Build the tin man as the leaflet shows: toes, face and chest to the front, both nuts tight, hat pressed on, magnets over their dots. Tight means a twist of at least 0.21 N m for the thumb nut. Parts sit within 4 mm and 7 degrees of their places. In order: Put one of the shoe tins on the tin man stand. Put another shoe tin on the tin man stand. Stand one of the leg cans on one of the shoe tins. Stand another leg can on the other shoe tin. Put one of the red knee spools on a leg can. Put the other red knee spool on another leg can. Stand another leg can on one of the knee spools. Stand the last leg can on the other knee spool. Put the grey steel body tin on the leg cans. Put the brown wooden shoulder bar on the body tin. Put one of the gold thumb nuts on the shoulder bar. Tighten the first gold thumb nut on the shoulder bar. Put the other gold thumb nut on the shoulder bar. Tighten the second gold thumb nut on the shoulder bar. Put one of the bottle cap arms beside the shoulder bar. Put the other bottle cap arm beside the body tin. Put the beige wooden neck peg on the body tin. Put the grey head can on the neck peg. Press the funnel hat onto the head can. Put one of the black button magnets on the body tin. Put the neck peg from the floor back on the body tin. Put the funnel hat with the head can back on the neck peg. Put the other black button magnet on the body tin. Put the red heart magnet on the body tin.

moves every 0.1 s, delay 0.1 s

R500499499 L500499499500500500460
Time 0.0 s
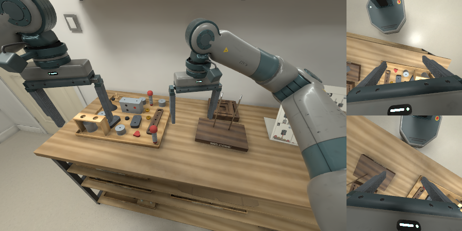C539 R519581340500600500402500482128e596547339 L437567322500600500401500483128e367537292 E490539

L498502504502500500460e497500497
L493507512505501500460e492497491
L485516524511502501460e485497483
L477524534517504501460e478508477
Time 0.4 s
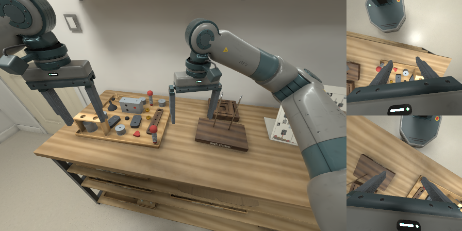C539 R519581340500600500402500482128e596547339 L435569325500600505401501484052e364537289 E490539

L470531541523505502471e472520471
L465535543526506502500
L461538543528506502500
L458539542528506502500
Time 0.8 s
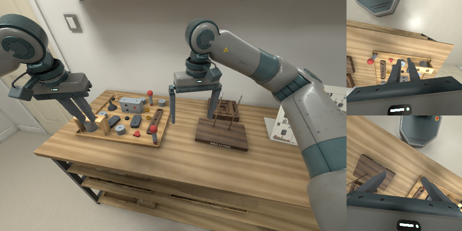C539 R519581340500600500402500482128e596547339 L425580339499595530401502490023e355544279 E490539

L457539539527506502500
L456539536526505502500
L457539533524505502500
L456540530523505501500
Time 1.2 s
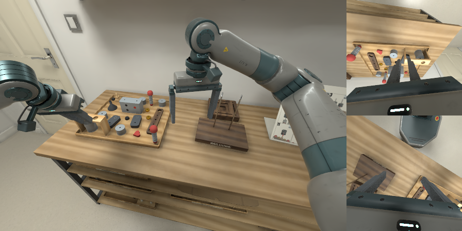C539 R519581340500600500402500482128e596547339 L411593351500584555400502496023e346557263 E490539

L457541528521505501500
L456542527520504501500
L460543525518504502500
L464544522517503502500
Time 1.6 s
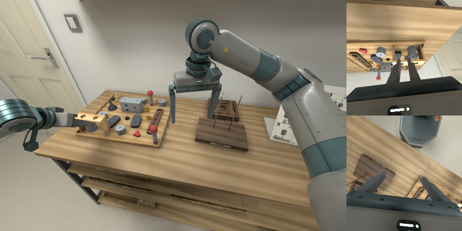C539 R519581340500600500402500482128e596547339 L397607360502570571400502501023e341566248 E490539

L473541516513503501500
L482536510
L491527505504501500500
L497519502
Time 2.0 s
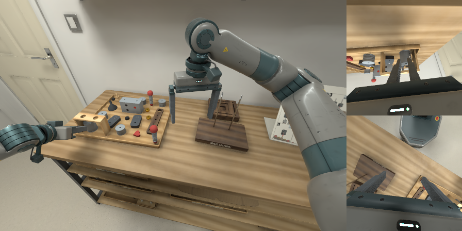C539 R519581340500600500402500482128e596547339 L389619365503562579400500504023e340571241 E490539

L500511501e501503502
hold
hold
hold
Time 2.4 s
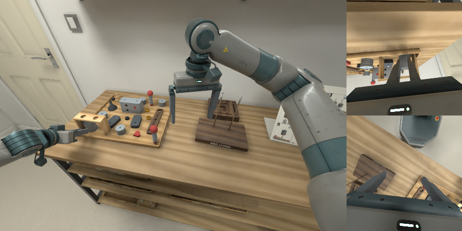C539 R519581340500600500402500482128e596547339 L389622365503561579400500504023e340572241 E490539

L501499499
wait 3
L501498499
L502498498
hold
hold
L501498499
hold
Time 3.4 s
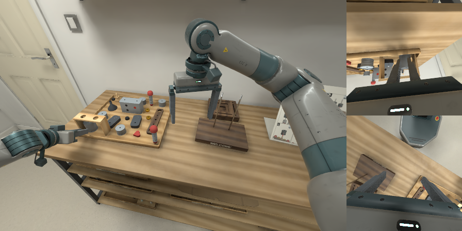C539 R519581340500600500402500482128e596547339 L389622365503561579400500504023e340572241 E490539

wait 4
L501504505
L500508511
L500512516
L500512518
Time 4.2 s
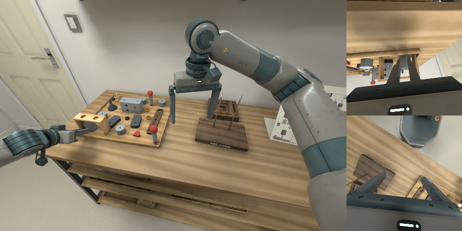C539 R519581340500600500402500482128e596547339 L389624367503561579400500504023e341573244 E490539

L501508517
L502504516
L501500515
L501499515
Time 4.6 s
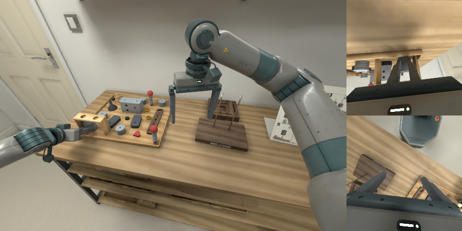C539 R519581340500600500402500482128e596547339 L389627373503561579400500504023e342575248 E490539

L501499515
L502499515
L502498515
L503498515
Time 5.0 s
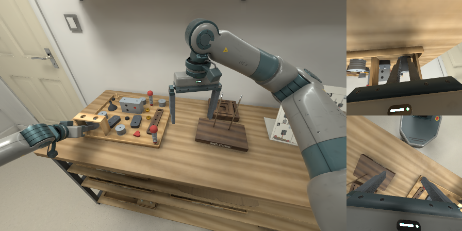C539 R519581340500600500402500482128e596547339 L389627378503561579400500504023e344576252 E490539

L502498514
L501499511
L501499507
hold
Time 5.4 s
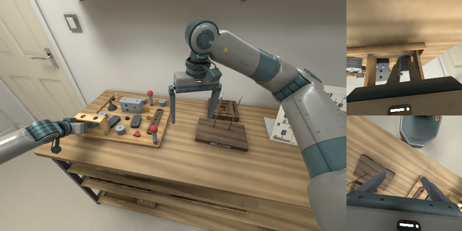C539 R519581340500600500402500482128e596547339 L390627382503561579400500504023e345577255 E490539

hold
hold
L501493492
L501487484
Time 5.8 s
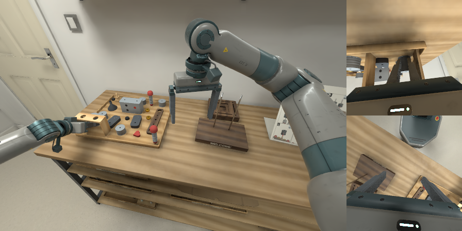C539 R519581340500600500402500482128e596547339 L390627382503561579400500504023e345577255 E490539

L500478473
L499471465
L499466461
L500462461497500501500
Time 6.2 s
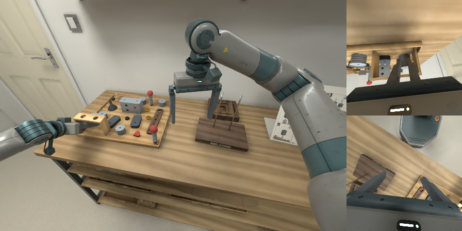C539 R519581340500600500402500482128e596547339 L389619373503561579400500504023e342572248 E490539

L500459466490499501500
L500458471483500501500
L500462477481500501500
L502469482483501500500
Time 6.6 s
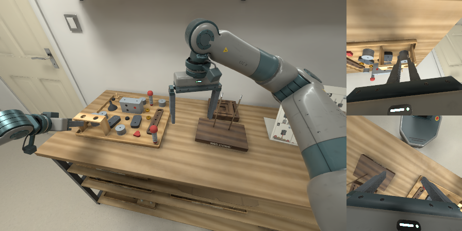C539 R519581340500600500402500482128e596548339 L388607363502571570400500503023e340564245 E490539

L502478487488501500500
L501484492
L501490495496500500500
hold
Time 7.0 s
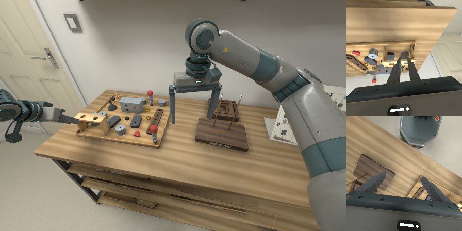C539 R519581340500600500402500482128e596547339 L389601360502578563400500504023e340560248 E490539

hold
hold
hold
R501498499 L501498499e500497501
R501495499 L501495499e500493501
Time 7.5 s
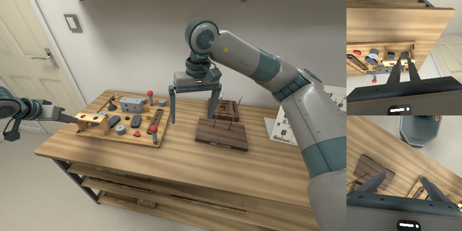C539 R519581340500600500402500482128e596547339 L389600360502579562400500504023e340560248 E490539

R502490499e500492500 L501490499e500488501
R502484499e500486500 L501483499e501484503
R501478499e500481500 L501477499e501480503
R501473499e499477500 L501472499e501478503
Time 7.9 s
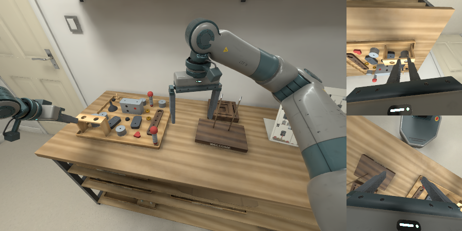C539 R519581340500600500402500482128e596546339 L389600360502579562400500504023e340558248 E490539

R501473499e498476501 L501472499e501478503
R501471499e499475500 L501471499e501475502
R501472499e499475500 L501472500e501474502
R501472499e499474500 L501472499e501474502
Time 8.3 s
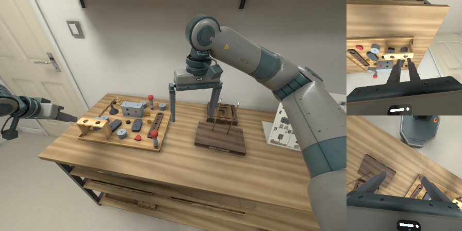C539 R519579340500600500402500482128e596545339 L389599360502579562400500504023e340557248 E490539

R501473499e499474500 L501472499e501475502
R501472499e500474500 L501471499e501475502
R501471499e500473500 L501470499e501472502
R501470499e500472500 L501470499e501471502
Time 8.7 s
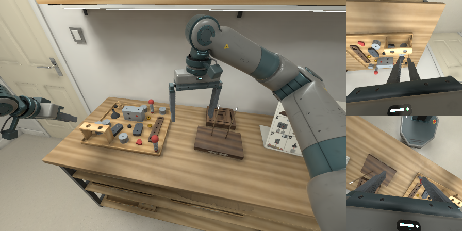C539 R519579340500600500402500482128e596545339 L389599360502579562400500504023e340557248 E490539

R501470499e500471500 L501469499e501470503
R501473499e500474500 L501472499e501474503
R501476499e500478500 L501475499e501476502
R501474499e500476500 L501474499e501475502
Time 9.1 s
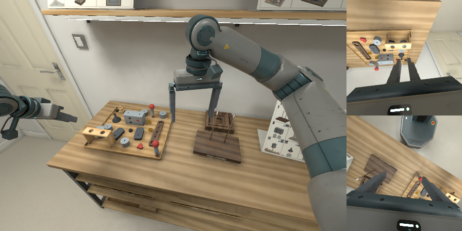C539 R519579340500600500402500482128e596545339 L389598360502579562400500504023e340557248 E490539

R501473499e500476500 L501473500e501474502
R502473499e500475500 L502472499e501474503
R502474498e499477500 L502473499e501476502
R502473499e500475500 L502472499e501475503
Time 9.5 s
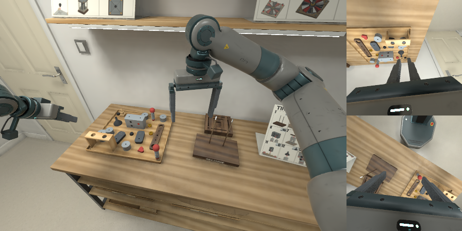C539 R519579340500600500402500482128e596545339 L389599360502579562400500504023e340557248 E490539

R501473499e499475500 L501473499e501475502
R501474499e499476500 L501474499e501476502
R501475499e499476500 L501474499e501475502
R501473499e499475500 L501472499e501474502
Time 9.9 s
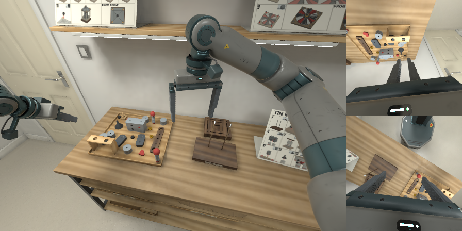C539 R519579340500600500402500482128e596545339 L389599360502579562400500504023e340557248 E490539

R501473499e500475500 L501472499e501475502
R501471499e499473500 L501470499e501473502
R501470499e499472500 L501470499e501472502
R501471499e500472500 L501470499e501471503
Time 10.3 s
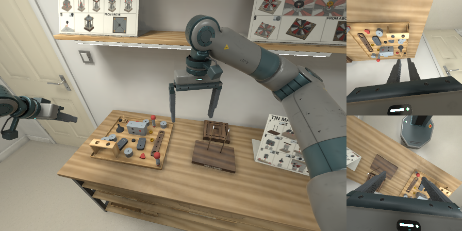C539 R519579340500600500402500482128e596545339 L389599360502579562400500504023e340557248 E490539

R502474499e500475500 L501473499e501474503
R502478499e500479500 L501478499e501477502
R502483499e500484500 L502483499e501481502
Re501490500
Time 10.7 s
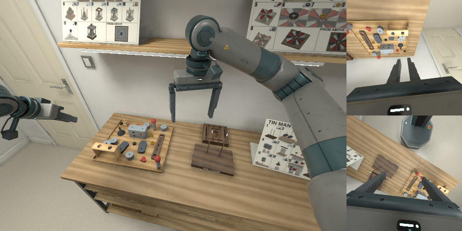C539 R519580340500600500402500482128e596546339 L389599360502579562400500504023e340558248 E490539

hold
R501498498 L501497499
hold
hold
hold
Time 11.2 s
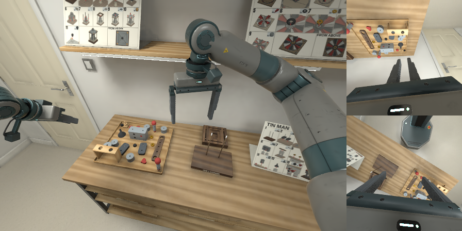C539 R519581339500600500402500482128e597547339 L389601360502579562400500504023e340559248 E490539

hold
B500501497
B500504490
B499509480
B499514470
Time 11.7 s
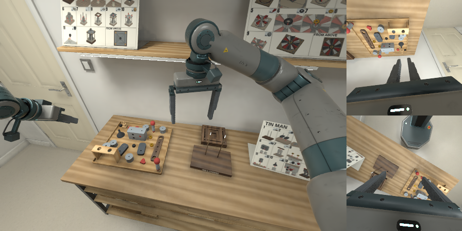C539 R519581339500600500402500482128e596547339 L389600360502579562400500504023e340559248 E490539

B499517460
B499521452
B498524444
B498528437
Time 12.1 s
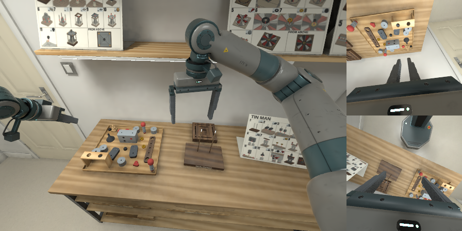C539 R519581339500600500402500482128e596547339 L389600360502579562400500504023e340559248 E490539

R501499499 B499530430
B499533425
B499534420
B499536417
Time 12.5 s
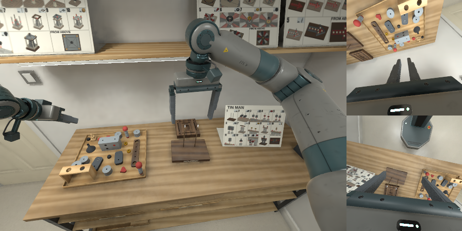C539 R519581340500600500402500482128e596547339 L389600360502579562400500504023e340559248 E490539

B499536415
B499537415
B499537415
B499536417
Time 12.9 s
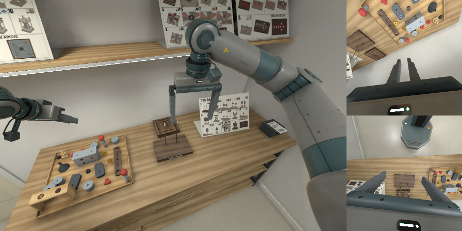C539 R519581340500600500402500482128e596547339 L389600360502579562400500504023e340559248 E490539

B499534420
B499533424
B498531428
B498528434
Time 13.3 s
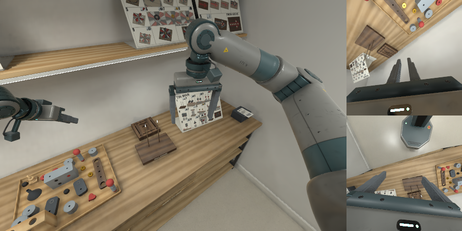C539 R519581340500600500402500482128e597547339 L389601360502579562400500504023e340559248 E490539

B499525442
B499522450
B499518458
B499514467
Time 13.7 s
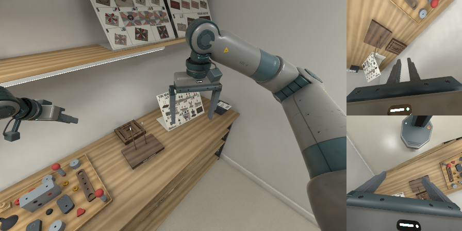C539 R519581340500600500402500482128e597547339 L389600360502579562400500504023e340559248 E490539

B499510477
B499505488
hold
hold
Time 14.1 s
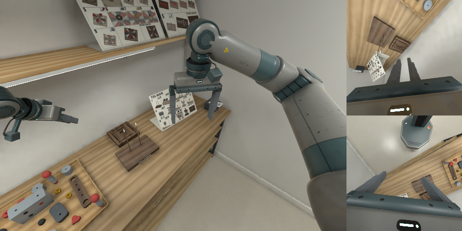C539 R519581340500600500402500482128e597547339 L389600360502579562400500503023e340559248 E490539

hold
hold
hold
hold
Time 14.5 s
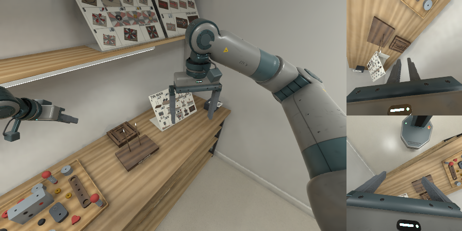C539 R519581340500600500402500482128e596547339 L389600360502579562400500504023e340559248 E490539

hold
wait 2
E506502
E528507
E560515
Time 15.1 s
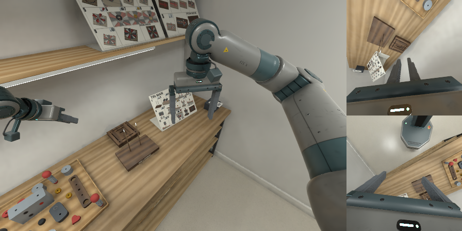C539 R520581339500600500401500483128e598547338 L390600361503579562400500505023e340559250 E491540

E595523
E620530
E629532
E621530
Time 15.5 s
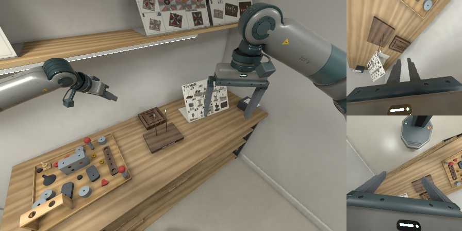C545 R562578325500600500402500521128e633545295 L449598394526579556409500541023e362557309 E513545

E596524
E560515
hold
hold
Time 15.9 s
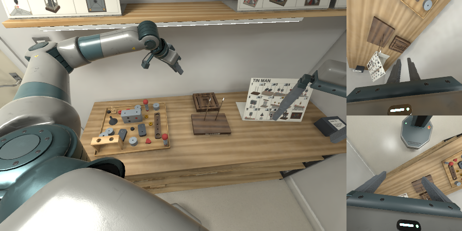C550 R596576297500600500418500557128e650543242 L517596403545579542432500573023e404554358 E535551

hold
hold
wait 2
R493492496501498502500e501491497 L493507496500499500540
R486485494502496503500e501481495 L484516495500498500540
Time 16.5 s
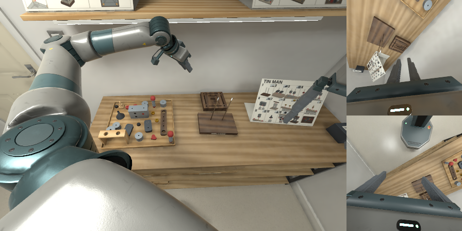C551 R597576295500600500419500559128e650542239 L521595403546579541433500574023e407554360 E536551

R477477490504493505500e502466488 L470529492500494500540
R471473487505491506500e501459485 L459539490500490500512
R467469484505489507500e501459483 L451546489499485501500
R466468482505489508500e499469488 L448549488499479501500
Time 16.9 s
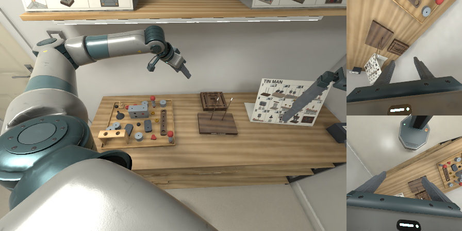C551 R590569292495600504415494552128e651530234 L512605401543579544428500569068e398556354 E536551

R468469480504489508500e499480492 L447550489499473501500
R471472479504489508500e498486495 L446550489498467501500
R475475479503490506500e500491496 L446548490498461502500
R479479481503492505500e499493498 L447544489497458501500
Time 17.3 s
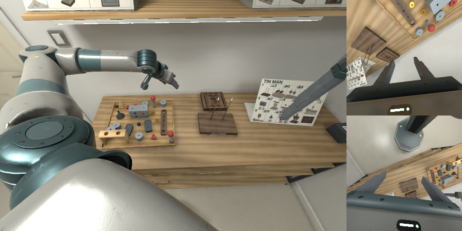C550 R580559287486599508410484541128e651523232 L495622398527580553411501545068e392560350 E536551

R485486486502494503500e499496500 L450540488498456501500
L453536488498455501500
L457533488497454501500
L459531488497454500500
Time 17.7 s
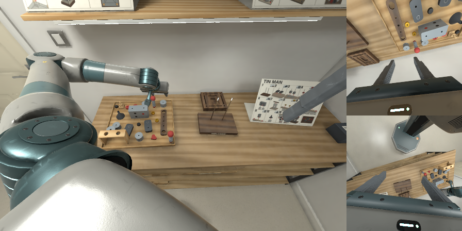C550 R575555283483598509408481535128e650522232 L479635395499582558400501498068e396566352 E536551

L461529488497454500500
L464527486497455500500
L465525486498455499500
L467524485498455499500
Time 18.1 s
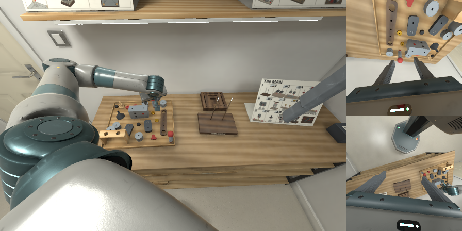C550 R575555283482598509408480534128e650522232 L466645392473584547414500450068e401572354 E536551

L468524485498455499500
L470523485498455498500
L472522485499455498500
L473521484499455498500
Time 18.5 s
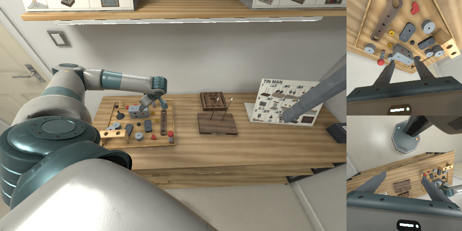C550 R575555283482598509408480534128e650522232 L456653387456586527449500414068e404577354 E536551

L474520484499455498500
L475520484500455497500
L476520485500455497500
L477520485501455497500
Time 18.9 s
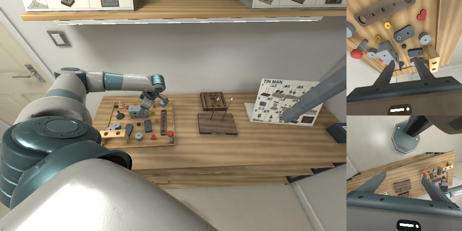C550 R575555283482598509408480534128e650522232 L447660383451587502497500400068e403579352 E536551

L478519486501455497500
L478519486501456497500
L479520486501456497500
L478520486502456498500e483495490
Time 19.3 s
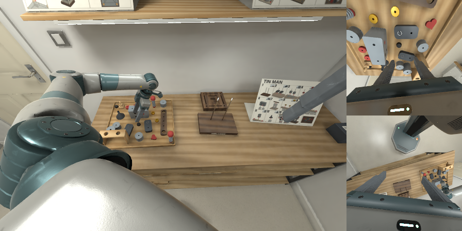C550 R575555283482598509408480534128e650522232 L440667379458588479545500411068e398580349 E536551

L478520487502455498500
L478521487503455498500
L476522488503456498500
L476523488503459499500
